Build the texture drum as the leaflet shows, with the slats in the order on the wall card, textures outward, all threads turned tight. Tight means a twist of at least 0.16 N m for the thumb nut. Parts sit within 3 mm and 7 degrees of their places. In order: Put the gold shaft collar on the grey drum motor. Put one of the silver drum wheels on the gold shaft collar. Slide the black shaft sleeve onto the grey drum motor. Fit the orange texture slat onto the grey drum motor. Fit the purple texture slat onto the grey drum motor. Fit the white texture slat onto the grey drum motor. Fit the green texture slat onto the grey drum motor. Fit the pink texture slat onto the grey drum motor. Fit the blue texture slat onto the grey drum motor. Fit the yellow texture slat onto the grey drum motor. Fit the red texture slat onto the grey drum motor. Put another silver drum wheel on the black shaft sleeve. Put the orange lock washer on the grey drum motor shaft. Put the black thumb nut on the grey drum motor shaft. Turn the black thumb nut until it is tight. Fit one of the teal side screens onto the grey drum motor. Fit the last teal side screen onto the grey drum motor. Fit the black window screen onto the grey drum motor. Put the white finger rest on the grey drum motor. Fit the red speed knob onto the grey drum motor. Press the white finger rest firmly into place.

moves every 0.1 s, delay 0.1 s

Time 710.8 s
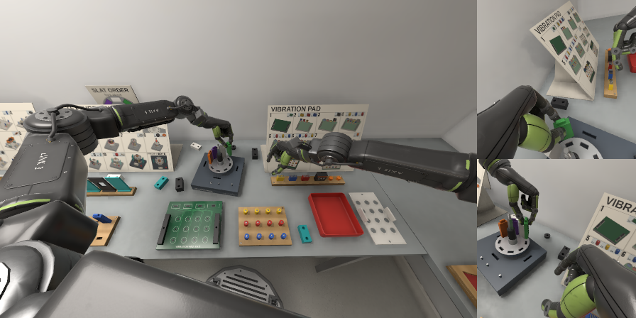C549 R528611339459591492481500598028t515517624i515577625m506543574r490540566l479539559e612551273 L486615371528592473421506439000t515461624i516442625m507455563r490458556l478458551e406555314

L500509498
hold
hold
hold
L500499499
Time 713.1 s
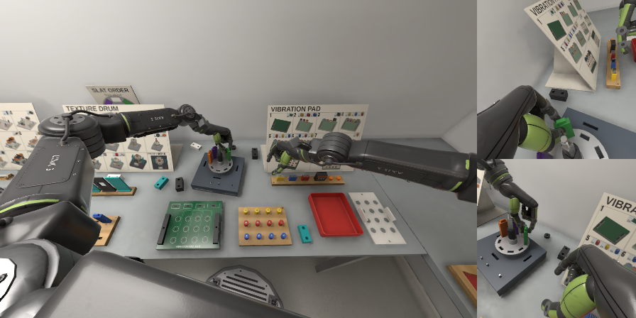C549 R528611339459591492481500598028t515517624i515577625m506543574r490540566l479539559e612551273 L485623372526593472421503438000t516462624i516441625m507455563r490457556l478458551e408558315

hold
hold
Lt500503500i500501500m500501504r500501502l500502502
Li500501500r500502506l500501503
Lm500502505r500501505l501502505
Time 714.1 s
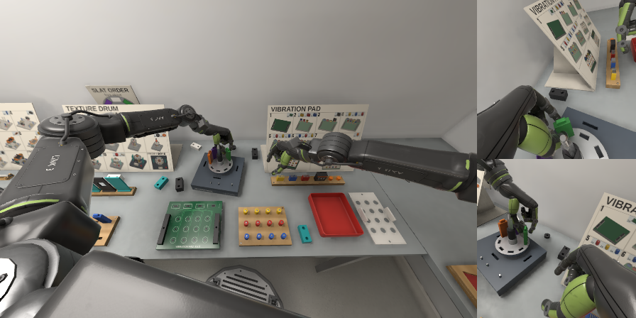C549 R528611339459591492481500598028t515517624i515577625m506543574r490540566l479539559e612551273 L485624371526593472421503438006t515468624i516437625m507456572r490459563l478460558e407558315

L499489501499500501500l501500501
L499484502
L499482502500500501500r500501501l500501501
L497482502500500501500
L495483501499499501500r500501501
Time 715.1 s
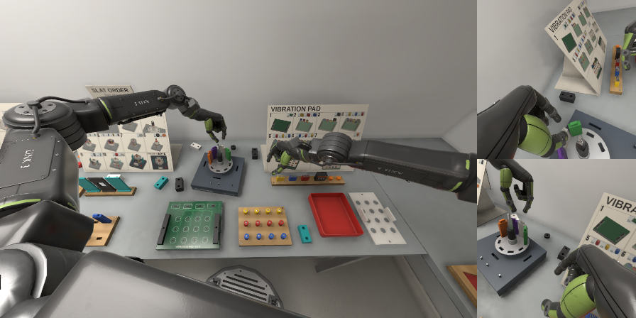C549 R528611339459591492481500598028t515517624i515577625m506543574r490540566l479539559e612551273 L477607373525593472425500433006t515468624i516437625m507457574r490460566l479461559e403550313

L471492488500494500500
L468497484500494500500
L465502481500494500500
L462503479500493500500t499505500i499496500
L461504478500493500500
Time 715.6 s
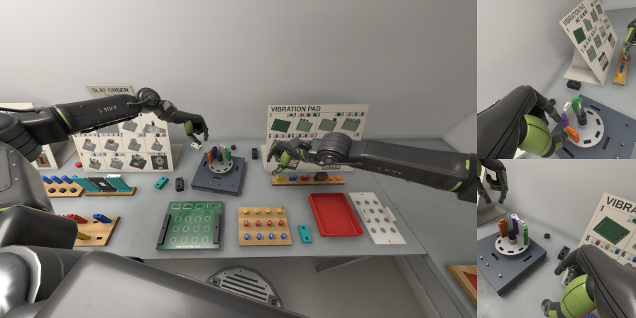C549 R528611339459591492481500598028t515517624i515577625m506543574r490540566l479539559e612551273 L460605365528593476434500425007t515469624i516437625m507457574r490460566l479461559e389548300

L462504478499494500500t500504500
L462504478499494500500i500498500
L462504478500493500500
L462503478500493500500
L462502478500493501500
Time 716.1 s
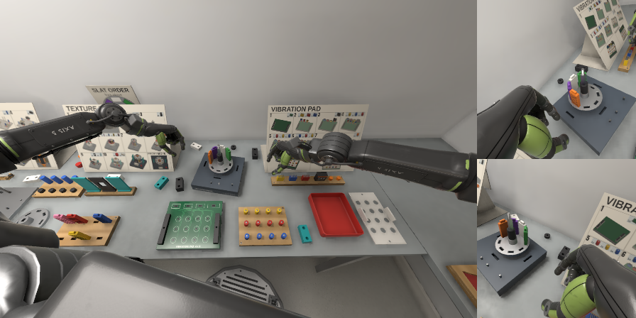C549 R528611340459591492481500598028t515517624i515577625m506543574r490540566l479539559e613551273 L438608354532593480445501417014t515473624i515433625m507456574r490460566l479461559e375551281

L462502476500493501500
L462503476500493500500
L462503477499493500500
L462504478499494500500e495508466
L462504479500494500500e497509466
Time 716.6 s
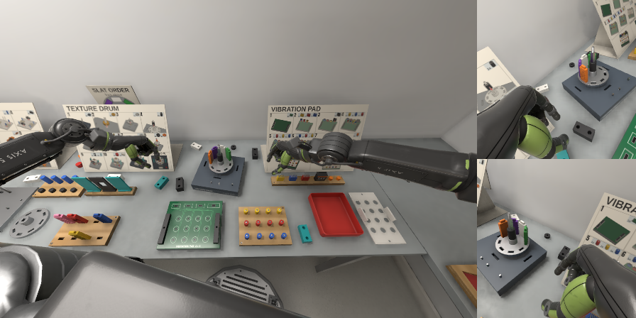C549 R529611340459591492481500598028t515517624i515577625m506543574r490540566l479539559e613551273 L417610342534593484457500410014t515473624i515433625m507456574r490460566l479461559e369554259

L462504479500493500500
L462503479500493500500
L462504478499493501500
L462504478500493501500
L463505478500493500500e503508475
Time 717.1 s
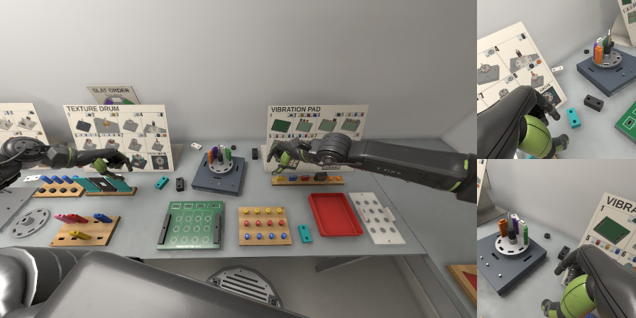C549 R529611340459591492481500598028t515517624i515577625m506543574r490540566l479539559e613551273 L396613331536593488469500405014t515473624i515433625m507456574r490460566l479461559e368558241

L462505478500493500500e504509477
L462504478500493500500e504506480
L463504478500493500500e504503483
L463505478500493500500e504505485
L464503479500493500500e504505487
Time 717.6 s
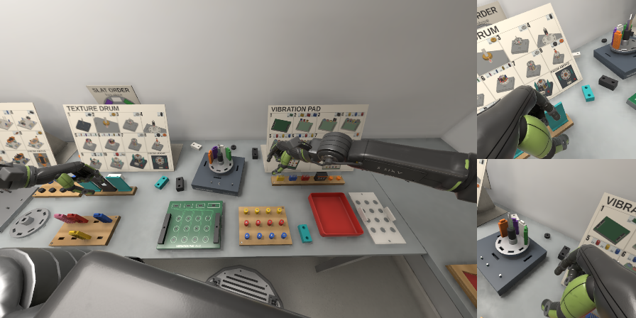C549 R529611340459591492481500598028t515517624i515577625m506543574r490540566l479539559e613551273 L375616320537593494482500402014t515473624i515433625m507456574r490460566l479461559e370561229

L463504478499493501500e504505489
L463504478500493501500
L463505478500493500500
L464505479500494500500
L469505483500495501500
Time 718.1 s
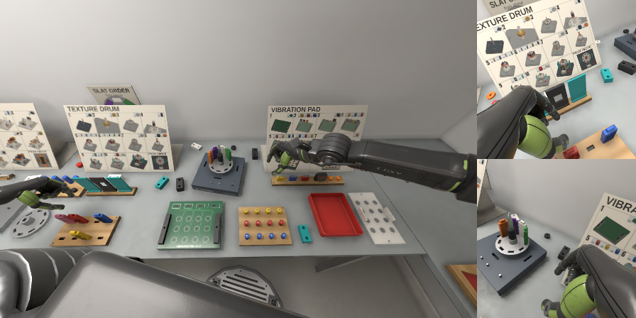C549 R529612340459591492481500598028t515517624i515577625m506543574r490540566l479539559e613551274 L354620308538593498496500400014t515473624i515433625m507456574r490460566l479461559e373564223

L476505486500495500500
L484507490e500507503
L490512494500498501500e500509504
L495515497e500508504
L499516499e500507505
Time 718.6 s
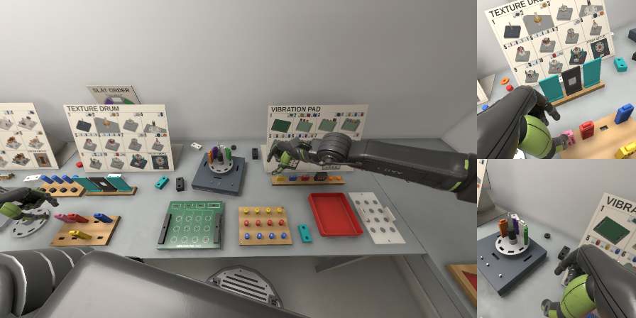C549 R529611340459591493481500598028t515517624i515577625m506543574r490540566l479539559e613551274 L344625303538593501502501400014t515473624i515433625m507456574r490460566l479461559e373566224

L501512500e500506504
Le499503502
L501500499
hold
hold
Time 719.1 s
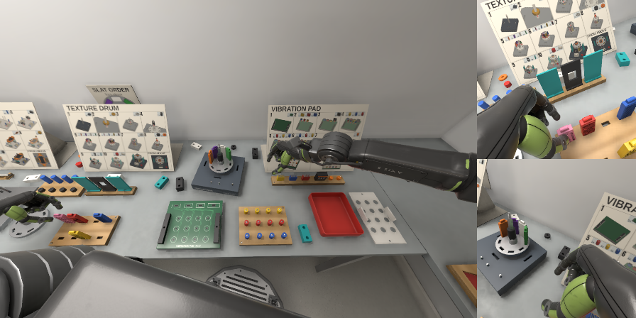C549 R529611340459591492481500598028t515517624i515577625m506543574r490540566l479539559e613551273 L344629303537593501502500400014t515473624i515433625m507456574r490460566l479461559e373568225

hold
hold
L501498500
hold
hold
L501499500
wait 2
L501501499500499500500
L501504499
L501506498500499500500
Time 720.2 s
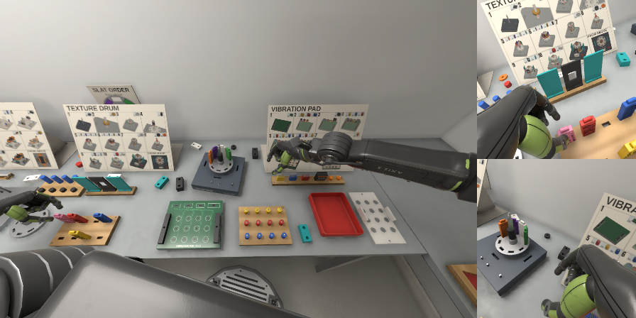C549 R529611340459591492481500598028t515517624i515577625m506543574r490540566l479539559e613551273 L344629303537593501503500400014t515473624i515433625m507456574r490460566l479461559e373568225

L501506498500498500500
L501506497
L501505498499499500500
L501503499
L501500499
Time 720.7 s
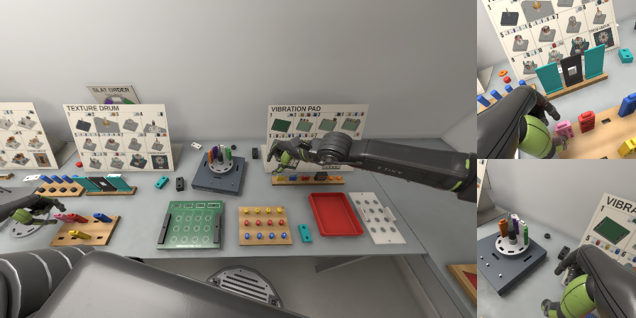C549 R529611340459591492481500598028t515517624i515577625m506543574r490540566l479539559e613551274 L344633302538593501505500400014t515473624i515433625m507456574r490460566l479461559e373569225

hold
hold
Lt500495500i500505500
hold
Li500505500
Lt500497500i501505500
